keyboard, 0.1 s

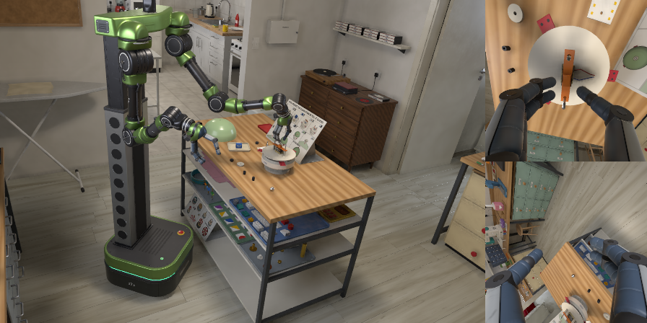R -75 766 1480, 56 78 -29, -75 62 22, 72, tips 0 -45 145, 12 44 147, -12 44 147. L 298 901 2019, -4 100 -4, 80 6 59, 31, tips 0 25 145, 12 -23 146, -12 -24 146. Base. Camera 1093, 4 47 88, 100 -9 0

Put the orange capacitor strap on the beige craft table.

L> f9 w1
